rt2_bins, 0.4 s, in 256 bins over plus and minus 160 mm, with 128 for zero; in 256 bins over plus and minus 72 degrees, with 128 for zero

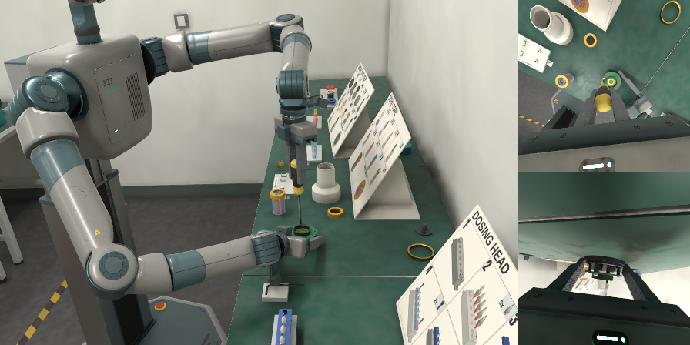R 601 47 18, 8 90 -44, -100 9 -1, 91. L 587 78 193, 0 0 -100, 80 -60 0, 29. Base. Camera 963 -1026 780, -37 82 -44, 93 37 -9

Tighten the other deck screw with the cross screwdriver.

0 128 128 128 128 128 128 93 128 131 128 127 128 41 255 128 128 128
